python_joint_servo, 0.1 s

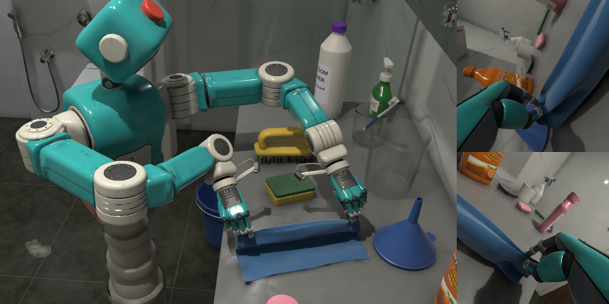R joints 99 -4 -97 99 -138 107 -49, 366 76 52, 37 9 -93, 84 -47 28, 0, tips 10 27 80, 12 36 82, 4 30 42, -7 28 37, -14 28 33. L joints 105 67 -106 91 79 -29 2, 462 253 53, 36 8 -93, -84 46 -28, 0, tips 10 -27 81, 11 -37 82, 4 -30 41, -7 -28 37, -14 -28 34. Torso joints 324. Camera 789 -336 654, -62 53 -58, 65 76 1
right.servo_j([1.722, -0.063, -1.693, 1.735, -2.413, 1.875, -0.862])
right.gripper.move(0.000)
right.move_thumb(0.010, 0.027, 0.080)
right.move_index(0.012, 0.036, 0.082)
right.move_middle(0.004, 0.030, 0.042)
right.move_ring(-0.007, 0.028, 0.037)
right.move_little(-0.014, 0.028, 0.033)
left.servo_j([1.839, 1.167, -1.846, 1.595, 1.370, -0.505, 0.030])
left.gripper.move(0.000)
left.move_thumb(0.010, -0.027, 0.081)
left.move_index(0.011, -0.037, 0.082)
left.move_middle(0.004, -0.030, 0.041)
left.move_ring(-0.007, -0.028, 0.037)
left.move_little(-0.014, -0.028, 0.034)
torso.move(0.324)

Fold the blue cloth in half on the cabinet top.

right.servo_j([1.797, -0.015, -1.669, 1.716, -2.397, 1.848, -0.944])
right.move_thumb(0.012, 0.036, 0.077)
right.move_index(0.013, 0.026, 0.077)
left.servo_j([1.873, 1.091, -1.799, 1.516, 1.428, -0.538, 0.006])
left.move_thumb(0.012, -0.037, 0.077)
left.move_index(0.013, -0.027, 0.077)
left.move_little(-0.014, -0.027, 0.034)
